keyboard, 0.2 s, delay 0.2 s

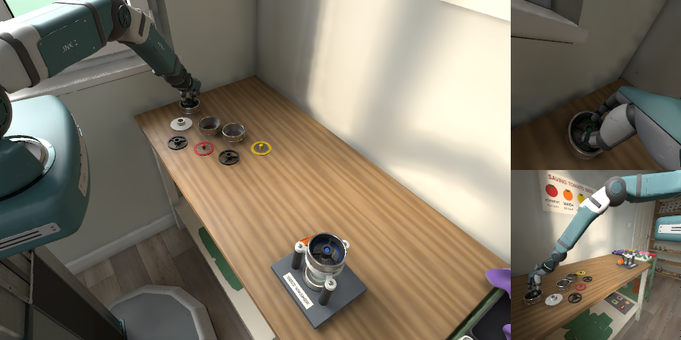R -260 668 1025, -27 95 18, 56 0 83, 14, tips 15 26 125, 15 67 125, 6 44 74. Camera 718, 0 72 69, 100 0 0

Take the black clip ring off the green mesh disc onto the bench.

> f4
